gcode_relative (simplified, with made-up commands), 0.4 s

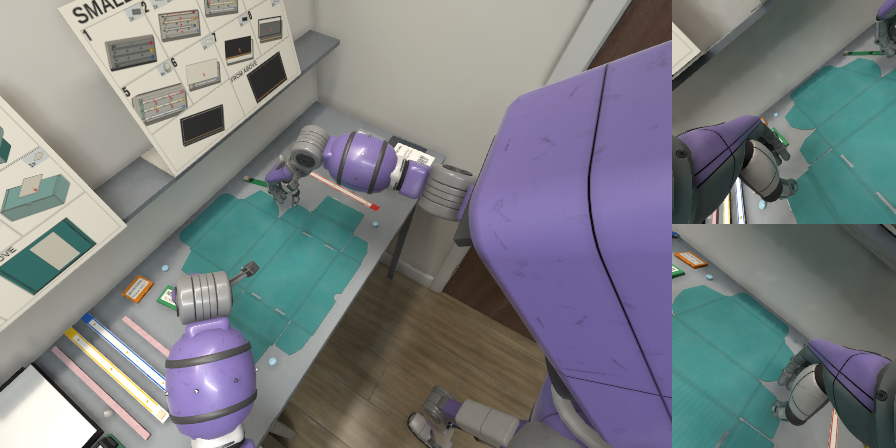R 690 -166 908, -14 -2 -99, 98 16 -15, 24, tips 15 28 123, 21 66 125, 4 68 125, -12 70 122. L 598 146 946, -11 0 -99, -99 -1 11, 29, tips 15 -25 124, 21 -68 125, 4 -69 125, -12 -70 122. Base. Camera 253 192 1620, 34 -44 -83, -79 -62 0

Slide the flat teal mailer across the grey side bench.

T1 G91 G1 X1.7 Y-1.6 Z-0.7 A0.0 B0.0 C0.0 S29.6
T1 M100 (thumb) -0.9 -2.9 1.1
T1 M100 (index) 0.0 2.7 0.0
T1 M100 (middle) 0.0 1.2 0.1
T2 G91 G1 X62.6 Y-42.4 Z-34.1 A-0.1 B1.6 C0.3 S29.9
